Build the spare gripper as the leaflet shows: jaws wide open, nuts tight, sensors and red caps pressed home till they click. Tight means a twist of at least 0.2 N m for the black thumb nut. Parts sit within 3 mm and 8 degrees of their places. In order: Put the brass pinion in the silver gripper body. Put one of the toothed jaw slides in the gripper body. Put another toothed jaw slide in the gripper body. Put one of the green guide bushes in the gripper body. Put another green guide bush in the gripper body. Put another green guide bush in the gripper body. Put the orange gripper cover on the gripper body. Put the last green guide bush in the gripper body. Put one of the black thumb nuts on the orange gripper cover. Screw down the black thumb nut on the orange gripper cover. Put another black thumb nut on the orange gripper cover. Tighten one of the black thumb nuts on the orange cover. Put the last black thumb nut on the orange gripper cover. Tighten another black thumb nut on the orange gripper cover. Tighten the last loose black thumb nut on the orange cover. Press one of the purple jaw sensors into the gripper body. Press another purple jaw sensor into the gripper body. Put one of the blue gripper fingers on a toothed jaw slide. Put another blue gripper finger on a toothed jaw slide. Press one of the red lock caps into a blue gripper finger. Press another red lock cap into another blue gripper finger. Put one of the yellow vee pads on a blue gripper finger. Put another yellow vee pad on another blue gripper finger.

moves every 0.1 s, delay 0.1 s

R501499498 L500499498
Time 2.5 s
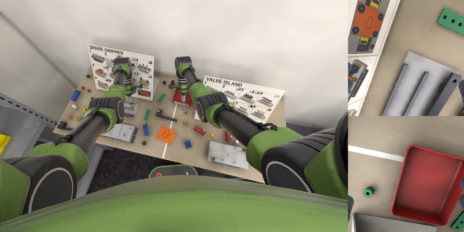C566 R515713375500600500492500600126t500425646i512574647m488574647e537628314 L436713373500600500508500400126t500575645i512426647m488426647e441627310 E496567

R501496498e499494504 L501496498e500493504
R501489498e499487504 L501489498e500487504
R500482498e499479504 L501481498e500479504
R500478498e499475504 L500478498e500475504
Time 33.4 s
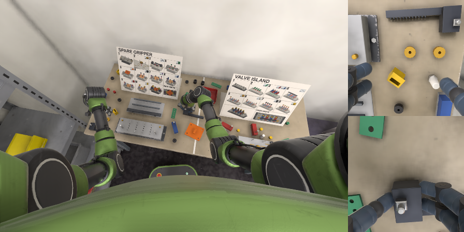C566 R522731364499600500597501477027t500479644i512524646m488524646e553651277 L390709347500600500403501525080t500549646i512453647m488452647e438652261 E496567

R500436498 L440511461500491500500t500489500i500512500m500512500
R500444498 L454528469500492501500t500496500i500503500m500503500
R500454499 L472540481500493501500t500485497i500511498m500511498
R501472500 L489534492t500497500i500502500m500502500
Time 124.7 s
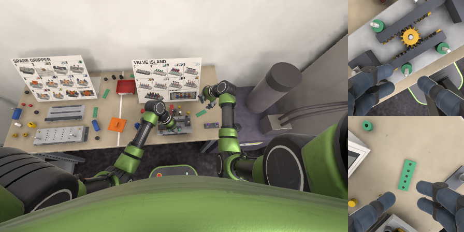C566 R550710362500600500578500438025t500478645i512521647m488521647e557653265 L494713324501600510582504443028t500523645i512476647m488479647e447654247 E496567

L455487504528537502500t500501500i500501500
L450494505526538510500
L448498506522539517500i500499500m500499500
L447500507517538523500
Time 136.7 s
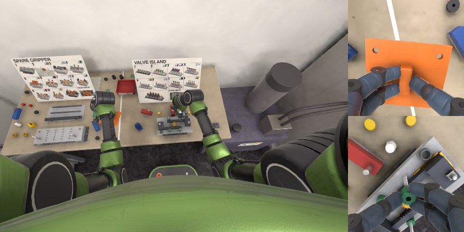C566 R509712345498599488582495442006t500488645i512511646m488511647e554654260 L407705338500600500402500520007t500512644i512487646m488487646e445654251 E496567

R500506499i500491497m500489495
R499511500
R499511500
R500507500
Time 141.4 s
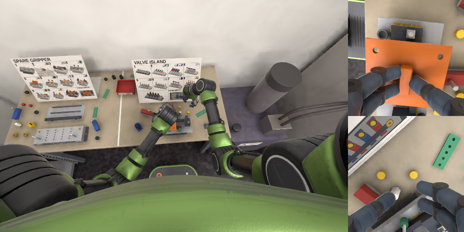C566 R524710364500600500586500449026t500478645i512521647m488521646e553653270 L493710334499600498491502600007t500512644i512487646m488487646e447654245 E496567

hold
L506501500
L512503500501500500500
L517504501
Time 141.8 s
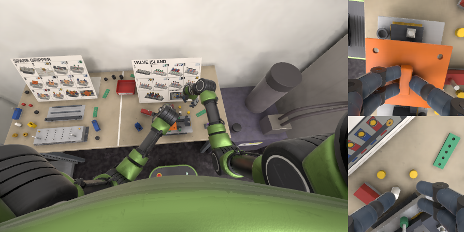C566 R524710364500600500586500449026t500478645i512521647m488521646e553653270 L494711334500600498492502600007t500512644i512487646m488487646e447654246 E496567

L518504500501500500500
L519504500
L517505499501500500500
L512504500
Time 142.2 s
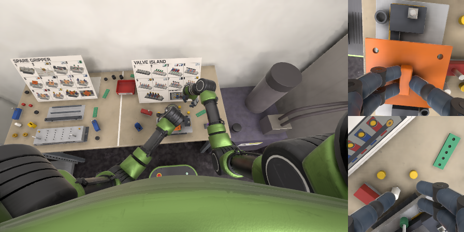C566 R524710364500600500586500449026t500478645i512521647m488521646e553653270 L500713334500600498492502600007t500512644i512487646m488487646e449654248 E496567

L505504499t500475487m500526486
L501504499
L500505499
L500504499
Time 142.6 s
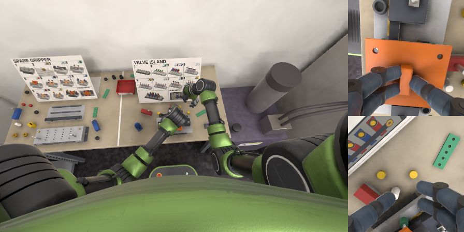C566 R524710364500600500586500449026t500478645i512521647m488521646e553653270 L503714335500600499492501600007t500512645i512487646m488487646e450654250 E496567

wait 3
L499503500
hold
hold
L498503499
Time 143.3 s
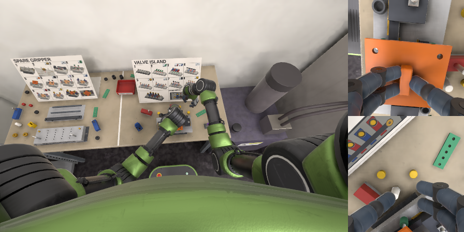C566 R524710365500600500586500449026t500478645i512521647m488521646e553653271 L503714335500600500492500600007t500512644i512487646m488487646e451654250 E496567

L498503498
L499503497
L500503497
hold
L501503498
hold
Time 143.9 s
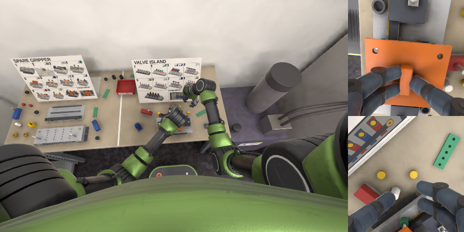C566 R524710364500600500586500449026t500478645i512521647m488521646e553653270 L503714335500600500492500600007t500512645i512487646m488488646e451654250 E496567

L500503499
L499504498
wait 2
L499498498
L499493498
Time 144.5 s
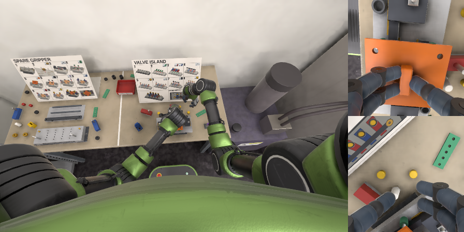C566 R524710364500600500586500449026t500478645i512521647m488521646e553653270 L503714335500600500492500600007t500512645i512487646m488488646e451654250 E496567

hold
L500494499
hold
hold
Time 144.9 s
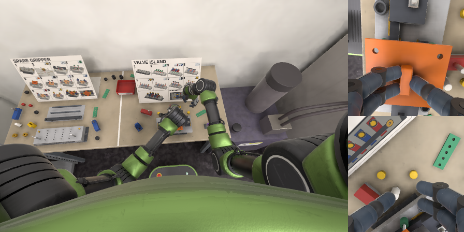C566 R524710364500600500586500449026t500478645i512521647m488521646e553653270 L503713334500600499492501600007t500512645i512488646m488488646e450654250 E496567

hold
L499500499501500500500
L499502498502500500500
L499503498
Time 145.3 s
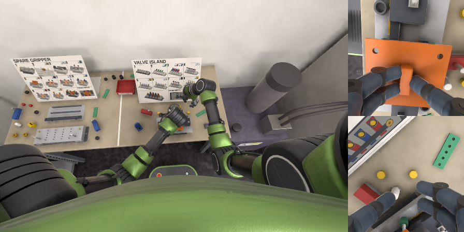C566 R524710364500600500586500449026t500478645i512521647m488521646e553653270 L503713335500600500492500600007t500512645i512488646m488488646e450654250 E496567

L499503498
L499504499501499500500
L500505499
L500504499
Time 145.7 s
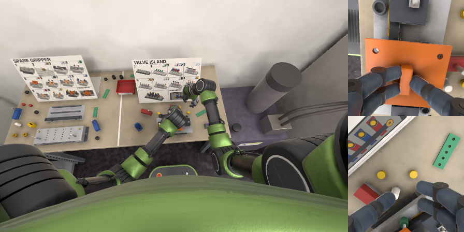C566 R524710364500600500586500449026t500478645i512521647m488521646e553653270 L502715334500600501491499600007t500512645i512488646m488488646e450654249 E496567

hold
L500500499
hold
hold
L500506499
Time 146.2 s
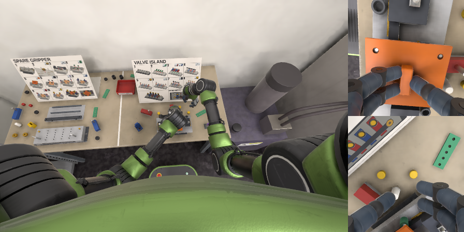C566 R524710364500600500586500449026t500478645i512521647m488521646e553653270 L502716334500600501491499600007t500512645i512488645m488488646e450654249 E496567

L500512499
L500512499
L500509499t500480491i500519491m500519491
Lt500493497i500507497m500507497
